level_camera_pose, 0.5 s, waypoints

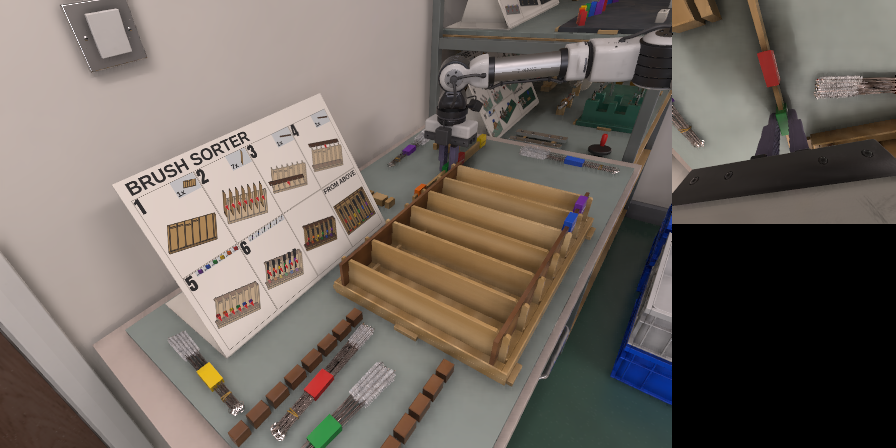R 230 470 866, -1 100 0, 75 0 -66, 13. Base. Camera 1308, -6 58 81, 99 10 0
R558617466499600500575500434013 B500500500

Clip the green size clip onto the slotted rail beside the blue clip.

R558612466499600500575500434000
